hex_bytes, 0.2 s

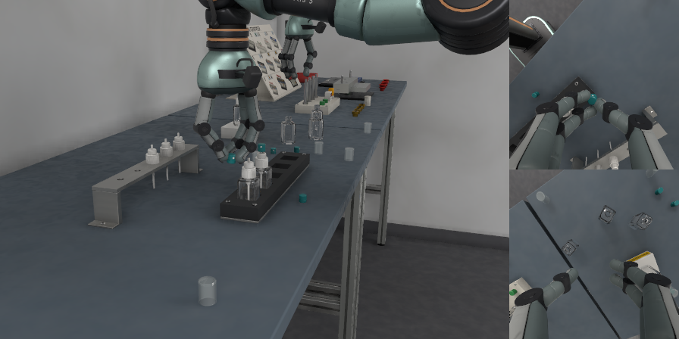R 118 151 1446, 0 100 0, -70 0 -72, 45, tips 0 -32 145, 12 30 146, -12 30 147. L -38 197 770, 0 100 0, -89 0 -45, 0, tips 0 9 145, 12 -13 148, -12 -3 144. Base. Camera 1164, 0 28 96, 100 0 0

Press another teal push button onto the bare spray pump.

7FE7FC802800800800A4D8008008008008008008008008006A56617A7800800800FFF800800800800800800800800800800800800
